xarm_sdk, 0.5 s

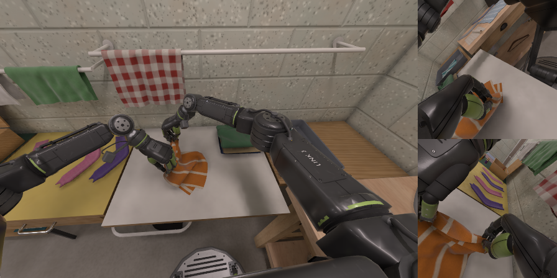R 591 92 115, 1 3 -100, 21 98 3, 0, tips 17 43 122, 21 57 125, 4 54 124, -13 52 121, -28 54 110. L 427 117 115, 0 0 -100, 32 95 0, 0, tips 16 -43 122, 20 -58 125, 4 -58 125, -13 -53 122, -28 -56 109. Base. Head -8 45. Camera 105 -10 588, 70 -10 -71, -14 -99 0
right.set_servo_cartesian([591.0, 91.8, 114.7, 178.0, 0.0, 167.6])
right.set_gripper_position(0)
right.move_thumb(16.7, 43.5, 121.7)
right.move_index(20.9, 57.2, 124.9)
right.move_middle(4.2, 54.4, 123.9)
right.move_ring(-12.6, 52.3, 121.4)
right.move_little(-28.0, 53.9, 109.5)
left.set_servo_cartesian([426.7, 116.9, 114.9, 179.8, 0.0, 161.3])
left.set_gripper_position(0)
left.move_thumb(16.1, -43.4, 121.8)
left.move_index(20.4, -58.1, 125.0)
left.move_middle(4.1, -57.7, 124.7)
left.move_ring(-12.6, -53.1, 121.8)
left.move_little(-27.5, -55.6, 109.3)
base.move(0.0, 0.0, 0.0)
head.move(-8.0, 45.0)

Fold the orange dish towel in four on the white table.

right.set_servo_cartesian([589.0, 72.9, 142.4, 178.6, 0.0, 168.2])
right.move_thumb(17.4, 55.0, 116.8)
right.move_index(20.3, 47.0, 120.9)
right.move_middle(4.3, 52.2, 122.8)
right.move_ring(-12.6, 52.7, 121.4)
left.set_servo_cartesian([423.5, 98.2, 142.7, 179.4, 0.0, 161.9])
left.move_thumb(17.1, -54.8, 117.1)
left.move_index(20.5, -48.6, 121.7)
left.move_middle(4.3, -54.0, 122.8)
left.move_ring(-12.6, -53.4, 121.8)
left.move_little(-27.4, -56.0, 109.3)
head.move(-8.1, 45.0)
